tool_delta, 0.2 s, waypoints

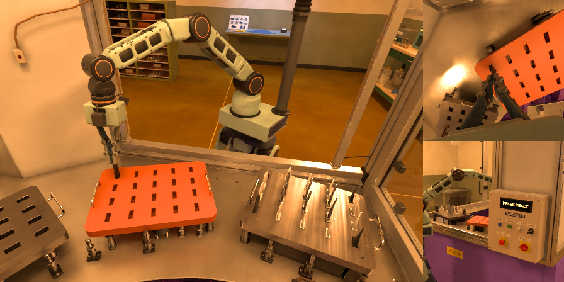R -301 463 605, -2 99 -11, 99 0 -10, 4. Base. Camera 637, 2 54 84, 100 -3 0

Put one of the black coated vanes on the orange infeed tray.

R501499505500500500496 B500500500
